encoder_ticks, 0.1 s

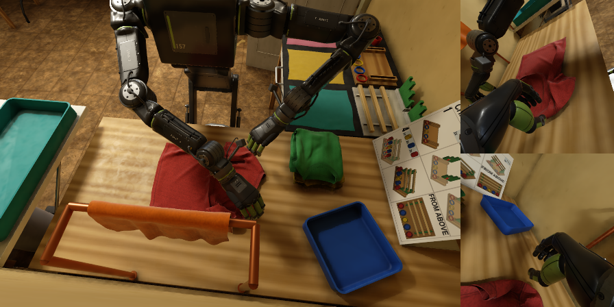R joints 69 -11 -86 49 47 -26 26, 585 248 103, 24 29 -93, 59 71 38, 26, tips 15 26 124, 21 67 125, 4 68 125, -12 68 121, -28 70 110. L joints 94 84 -116 127 89 -37 -20, 347 257 103, 0 0 -100, -54 84 0, 26, tips 15 -26 124, 21 -67 125, 4 -67 125, -13 -68 122, -28 -70 110. Torso joints 438. Base. Camera 820 196 812, -51 -5 -86, -9 100 0
2835,1922,1073,2610,2583,1755,2339,26,15,26,124,21,67,125,4,68,125,-12,68,121,-28,70,110,3117,3009,733,3496,3061,1629,1821,26,15,-26,124,21,-67,125,4,-67,125,-13,-68,122,-28,-70,110,438,0,0,2048

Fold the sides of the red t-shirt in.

2835,1927,1075,2617,2576,1750,2345,27,15,25,124,21,67,125,4,67,125,-12,68,121,-28,70,110,3117,3009,733,3497,3060,1629,1823,26,15,-26,124,21,-67,125,4,-67,125,-13,-68,122,-28,-70,110,438,0,0,2048
